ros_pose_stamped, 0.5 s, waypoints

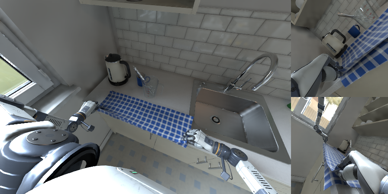R 334 -122 937, 5 64 -76, 28 73 63, 0, tips 14 42 125, 21 50 126, 4 48 126, -12 48 122, -27 50 109. L 323 477 932, 50 17 -85, -86 0 -51, 0, tips 14 -47 124, 26 -51 126, 3 -49 126, -13 -48 122, -28 -50 109. Head 22 52. Camera 110 28 1525, 57 23 -79, 38 -93 0
right_pose: {position: {x: 0.3343, y: -0.1220, z: 0.9374}, orientation: {x: -0.140, y: -0.929, z: -0.342, w: 0.024}}
right_gripper: {position: 0.0000}
right_thumb: {thumb_x: 0.0136, thumb_y: 0.0418, thumb_z: 0.1245}
right_index: {index_x: 0.0212, index_y: 0.0504, index_z: 0.1257}
right_middle: {middle_x: 0.0035, middle_y: 0.0484, middle_z: 0.1257}
right_ring: {ring_x: -0.0125, ring_y: 0.0480, ring_z: 0.1216}
right_little: {little_x: -0.0275, little_y: 0.0502, little_z: 0.1094}
left_pose: {position: {x: 0.3234, y: 0.4767, z: 0.9323}, orientation: {x: -0.695, y: 0.663, z: -0.128, w: 0.247}}
left_gripper: {position: 0.0000}
left_thumb: {thumb_x: 0.0139, thumb_y: -0.0472, thumb_z: 0.1241}
left_index: {index_x: 0.0262, index_y: -0.0515, index_z: 0.1261}
left_middle: {middle_x: 0.0030, middle_y: -0.0492, middle_z: 0.1261}
left_ring: {ring_x: -0.0126, ring_y: -0.0480, ring_z: 0.1218}
left_little: {little_x: -0.0278, little_y: -0.0503, little_z: 0.1094}
head: {pan: 0.386, tilt: 0.909}

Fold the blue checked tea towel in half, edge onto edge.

right_pose: {position: {x: 0.3344, y: -0.1225, z: 0.9373}, orientation: {x: -0.140, y: -0.929, z: -0.342, w: 0.023}}
right_gripper: {position: 0.0277}
right_thumb: {thumb_x: 0.0154, thumb_y: 0.0256, thumb_z: 0.1243}
right_index: {index_x: 0.0208, index_y: 0.0677, index_z: 0.1251}
right_middle: {middle_x: 0.0045, middle_y: 0.0675, middle_z: 0.1253}
right_ring: {ring_x: -0.0123, ring_y: 0.0668, ring_z: 0.1217}
right_little: {little_x: -0.0279, little_y: 0.0686, little_z: 0.1096}
left_pose: {position: {x: 0.3234, y: 0.4769, z: 0.9325}, orientation: {x: -0.695, y: 0.663, z: -0.128, w: 0.247}}
left_gripper: {position: 0.0279}
left_thumb: {thumb_x: 0.0149, thumb_y: -0.0258, thumb_z: 0.1244}
left_index: {index_x: 0.0208, index_y: -0.0675, index_z: 0.1250}
left_middle: {middle_x: 0.0037, middle_y: -0.0676, middle_z: 0.1251}
left_ring: {ring_x: -0.0128, ring_y: -0.0669, ring_z: 0.1220}
left_little: {little_x: -0.0272, little_y: -0.0686, little_z: 0.1095}
